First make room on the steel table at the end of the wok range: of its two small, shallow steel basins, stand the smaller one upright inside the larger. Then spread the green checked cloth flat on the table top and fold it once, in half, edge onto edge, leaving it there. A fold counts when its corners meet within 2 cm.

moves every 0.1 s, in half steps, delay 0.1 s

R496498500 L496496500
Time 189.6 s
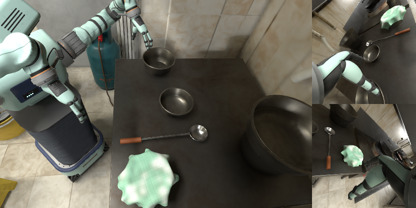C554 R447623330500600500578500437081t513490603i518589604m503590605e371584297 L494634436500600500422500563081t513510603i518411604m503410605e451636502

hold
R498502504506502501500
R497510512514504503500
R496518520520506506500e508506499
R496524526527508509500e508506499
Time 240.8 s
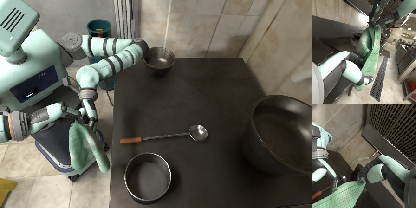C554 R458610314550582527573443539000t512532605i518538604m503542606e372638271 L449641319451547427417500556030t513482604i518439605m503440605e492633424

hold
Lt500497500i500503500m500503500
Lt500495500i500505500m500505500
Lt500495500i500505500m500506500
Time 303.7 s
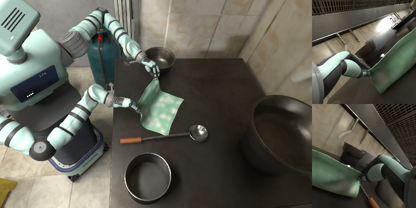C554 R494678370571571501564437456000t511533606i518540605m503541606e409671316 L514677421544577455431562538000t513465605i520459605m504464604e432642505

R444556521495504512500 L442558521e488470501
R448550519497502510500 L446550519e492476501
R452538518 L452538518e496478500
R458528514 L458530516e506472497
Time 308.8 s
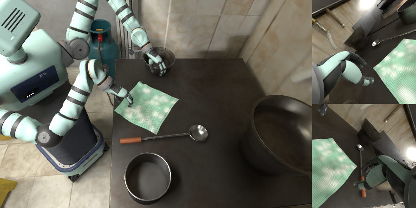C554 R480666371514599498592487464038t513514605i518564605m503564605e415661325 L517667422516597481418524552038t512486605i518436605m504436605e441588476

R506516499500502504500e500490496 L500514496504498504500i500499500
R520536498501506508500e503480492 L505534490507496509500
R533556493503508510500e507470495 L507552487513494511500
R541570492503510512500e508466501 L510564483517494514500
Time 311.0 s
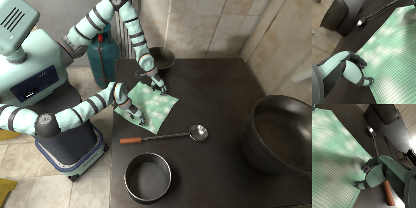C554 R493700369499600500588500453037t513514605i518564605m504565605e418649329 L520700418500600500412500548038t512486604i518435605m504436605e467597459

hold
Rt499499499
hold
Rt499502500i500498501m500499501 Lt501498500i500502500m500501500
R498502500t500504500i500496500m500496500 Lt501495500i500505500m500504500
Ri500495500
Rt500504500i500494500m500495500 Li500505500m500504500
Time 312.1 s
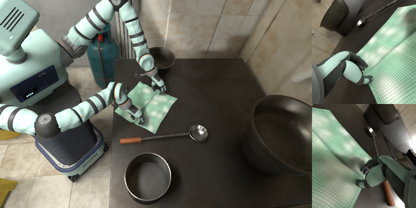C554 R494700369500600500588500453025t513520604i517557605m504557605e418649329 L520700417500600500412500548026t513481604i518443605m504442605e467597458

Rt500504500i500495500m500496500 Lt500495500m500504500
Rt500504500i500495500m500496500 L498502502i500505500m500504500
Rt500504500i500495500m500496500 Lt500495500i500505500m500504500
Rt500504500i500494500m500496500 Lt500495500i500506500m500504500
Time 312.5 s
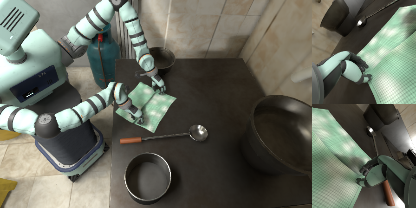C554 R494700369500600500588500453016t513524604i517552606m504552605e418649329 L520700418500600500412500548017t513477605i518447606m504447605e467597459

R498504500t500504500i500494500m500496500 Lt500495500i500506500m500504501
Rt500504500i500494500m500496500 L496500502t500496500i500506499m500504500
Rt500504500i500494500m500496500 Lt500496500i500506500m500505500
Rt500505500i500494499m500496500 L498502500t500495500i500506500m500505500
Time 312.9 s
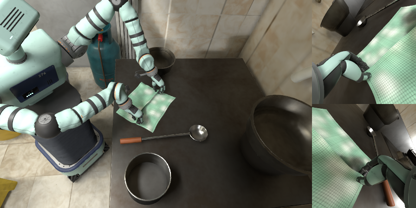C554 R494700369500600500588500453005t513528604i517545606m504547605e418649329 L520700418500600500412500548006t513471604i518454605m504452605e467597459

Rt500505500i500494498m500496500 Lt500495500i500506499m500505500
R496502500t500506500m500496500 Li500506498m500505500
R498502500t500501499i500499499m500495500 Lt500499499m500506499
R500504500i500499500m500495500 L498502502i499502499m500506499
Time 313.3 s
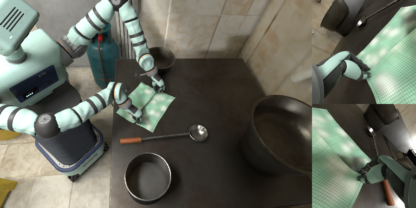C554 R493700369499600500588500453001t513530605i518543606m504543605e418649329 L520700418500600500412500548000t512471605i519458605m504457606e467597458

Rm500495500 Lt501492498i499505498m500501499
Rt500508498i499497499m500500499 Lt501487497i499506498m500501499
Rt500513497i499495497m500500498 Lt502483495i499508496m500501498
Rt501516496i499493497m500499498
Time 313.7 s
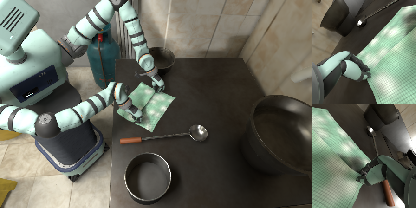C554 R494700369499600500588500453000t513529605i518543606m504541605e418649329 L520700418500600500412500548000t512471605i518460605m503459605e467597459

Li498509496
hold
hold
hold
R500490498498500496500e502486498 L502488498498500498500
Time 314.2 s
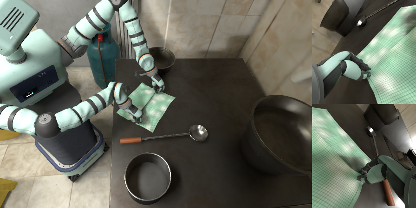C554 R493700369499600500588500453000t513531605i517544606m504543605e418649329 L520700418500600500412500548000t512469605i520460605m503459605e467597459

R502474496497500494500e502470496 L504472498497500494500
R505456494495498489500e502464496 L504454496497500492500
R505442494493498485500 L505442494495500489500
R511436489492498483500 L513436491493500485500
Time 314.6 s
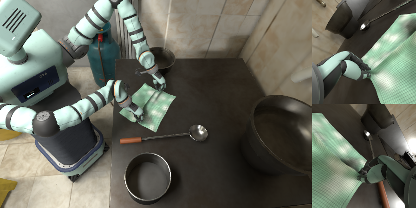C554 R495694368506600497588494453000t513531605i518544606m504543605e418643328 L522693417504600498412505548000t512469605i520459605m503459605e464594460

R523434486490496481500 L523432486491500485500
R534432481488496479500 L534432481491498485500
R540434476488498477500 L540434478492498483500
R539438476488498477500 L540436476492500483500
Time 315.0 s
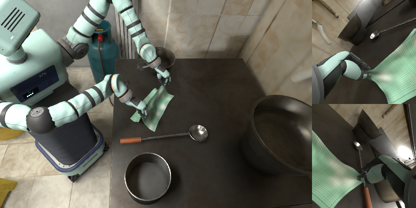C554 R502679364520597489587477457000t513532605i518544606m504543605e418637327 L528679413516598491413518546000t512469605i520459605m503459605e459590461

R534442479490496479500 L534440479492502483500
R526452484492496483500 L526452484493500487500
R517466488493498487500 L519464488495500491500
R509480493497500492500 L509480493497500494500
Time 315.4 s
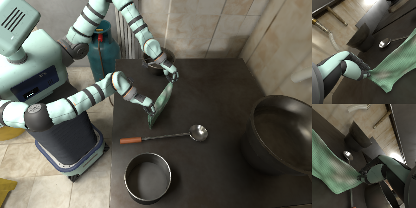C554 R510668360534593483584462461000t513532605i518544606m504543605e418633328 L536668409525596486416529545000t512469605i520459605m503459605e457589462

L500492498
hold
hold
hold
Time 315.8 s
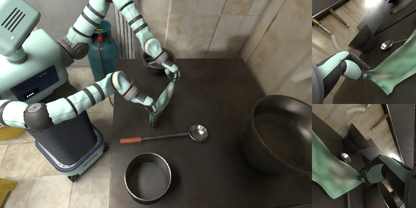C554 R511667359536592483583460461000t513532605i518544606m504543605e418632328 L538667408527595485416531545000t512469605i520459605m503459605e458590462

hold
hold
hold
hold
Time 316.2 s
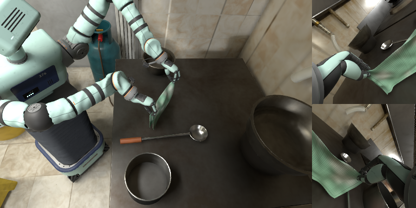C554 R511667359536592483583460461000t513532605i518544606m504543605e418632328 L537667408527595485416531545000t512469605i520459605m503459605e458590462

hold
hold
hold
hold
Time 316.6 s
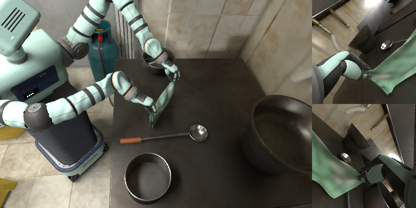C554 R511667359536592483583460461000t513532605i518544606m504543605e418632328 L537667408527595485416531545000t512469605i520459605m503459605e458590462

hold
hold
R490506503500500498500 L491504505500500498500
R483514506e500504496 L483514508498502496500
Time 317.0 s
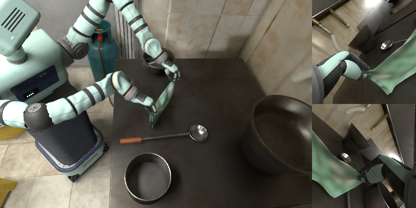C554 R511667360536592483583460461000t513532605i518544606m504543605e418632328 L537667408527595485416531545000t512469605i520459605m503459605e458590462

R473520511498502496500 L475520514497504494500
R464524519497502494500 L466524521497504492500
R456524524497502494500 L453524526495506491500e494534558
R447524525497502494500 L445524527495506491500
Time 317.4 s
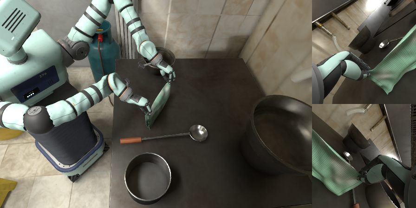C554 R505673363540590481581456461000t513532605i518544606m504543605e418634326 L532672412532593482419537546000t512468605i520459605m503459605e458596473

R443526527497502494500 L445526529495506489500
R445530529496502496500 L445532529495506489500
R445540529496502496500e503524508 L445542529493506491500
R443550529497504494500e505528515 L443550531493508491500
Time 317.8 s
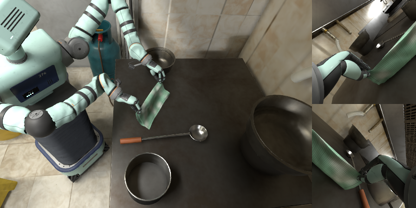C554 R494679369544587478578451461000t513532605i518544606m504543605e417637324 L520679418538589476425545548000t512468605i520459605m503459605e453601484

R443554531497504494500 L443554531493508489500
R443554531497502494500 L445554531493506489500
R447548527497502494500 L447548529495506491500
R452540523496502496500e495566514 L452540523497506494500
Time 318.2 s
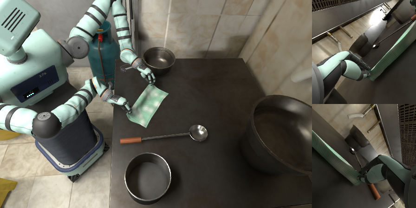C554 R482691375548584475575446461000t513532605i518544606m504543605e418645327 L508691424544584469431554549000t512468605i520459605m503459605e453607488

R460528520496502498500e493564509 L462530518496504496500
R470520515498502498500e491552509 L470520515
R477514512e491542507 L477512512
R481508508e491530505 L483508510500502498500
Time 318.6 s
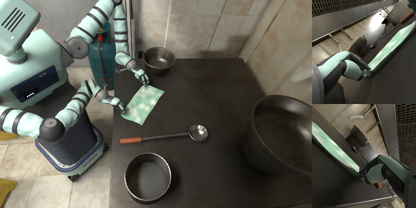C554 R475698379549583473573444461000t513532605i518544606m504543605e416658329 L501697428545582466434557549000t512468605i520459605m503459605e456610488

R490502503498500498500e496518504 L489502505
R496498502e500504502 L496498502500500500500
R496498500500500500500
Lt502487496
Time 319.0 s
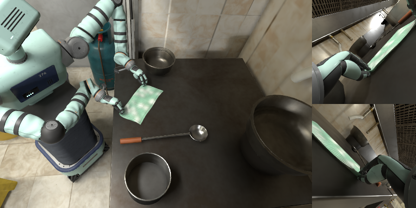C554 R473699380550582473573443461000t513532605i518544606m504543605e415662330 L499699429546582465435557550000t512468605i520459605m503459605e456611489

hold
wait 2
L500498500
hold
hold
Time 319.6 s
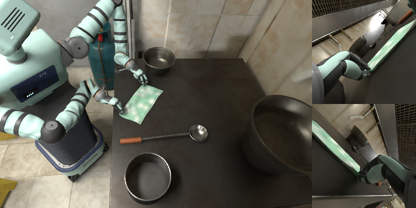C554 R473699380550582473573443461000t513532605i518544606m504543605e415662330 L500699429545582465435557550000t512468605i520459605m503459605e456611489

hold
Rt501510496i500494497m500498498 Lt501489496i497507497m500501499
Rt500501499i500503500m500506500 Lt501499499i498498500m500493501
Rt500490500i500515501m500514500 Lt501510500i499486501m500488500
Rt499486500i500515500m500515500 Lt501514500i499481501m501486500
Ri500513499m500512500 Lt501514500i499481500m500486500
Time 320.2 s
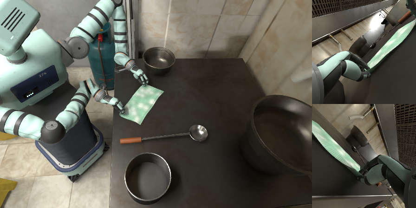C554 R473699380550582473573443461010t513529604i518552606m504552605e415662330 L500699429545582465435557550008t513472604i519452606m503450605e456611489

Rt499489500i500506499 Lt500512500i499491499
Rt499489501 Lt500511500
Rt499489501 Lt500511501
Rt499488501 Lt500512501
Rt499487501 Lt500512502
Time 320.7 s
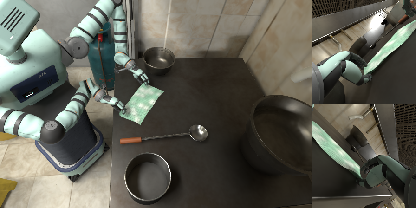C554 R473698380550582473572443461025t513523603i518560605m503561605e415662330 L500698429546582465435557550026t513478603i518439605m503439605e456611489

Rt499487502 Lt500513502
Rt499486502 Lt500513502
R496500502t499486502 L496498504t500514502
R490498503t499485502 L491496505t500515502
R484494504t500485501 L487492509e489496505
R480490504t500485501 L485488513t499514501e479496512
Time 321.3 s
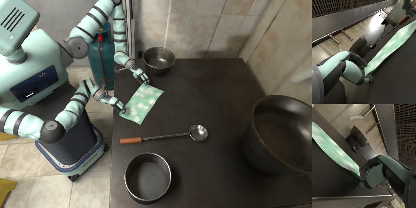C554 R472698380550582473572443461028t513520604i518560605m503561605e415663330 L499698429546582465435557550029t513480604i518439605m503439605e455610489

R484472502 L489472513e462486514
R493446493t499491501e503484488 L499448510e436474518
R504428482t500504500e512446481 L514426501t500496500e417476524
R519418474502500502500t500510500e512426477 L531416493502500502500t500490500e426480517
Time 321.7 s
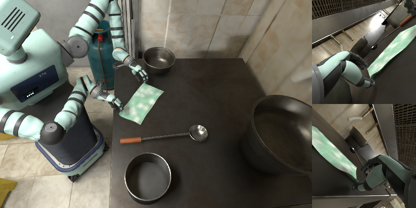C554 R470692380550582473573443461041t513507605i518560605m503561605e415663328 L498692432545582466435557550042t512493605i518439605m503439605e446606492

R529418469503500506500t500510499e506430474 L541420490504500504500t500490499e447488511
R533428467503500506500t500507499e502442476 L545428488504500504500t500493499e469498509
R533438471504500504500 L539438488504500504500e485502507
R526452478504500504500 L531450489504500504500e498502502
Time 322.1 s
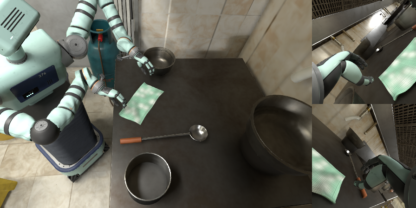C554 R476675374547585474575447460031t513516605i518560605m503561605e417648322 L506675430543584468433554551032t512483604i518439605m503439605e432603495

R513468485 L517466492
R503484494 L504484496
hold
hold
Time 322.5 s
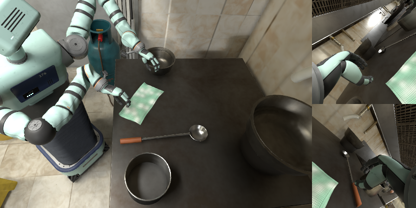C554 R480668370545586476576449459030t513518604i518560605m503561605e416643320 L511668428541586469432551552031t513482604i518439605m503439605e431602495

hold
hold
hold
hold
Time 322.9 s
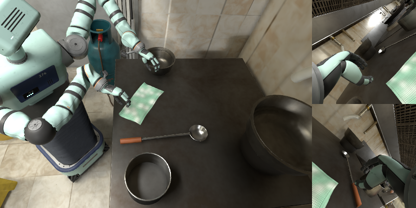C554 R480668371545586476576449459030t513518604i518560605m503561605e416643320 L511668428541586469432552552031t513482604i518439605m503439605e431602495

hold
hold
L498496500
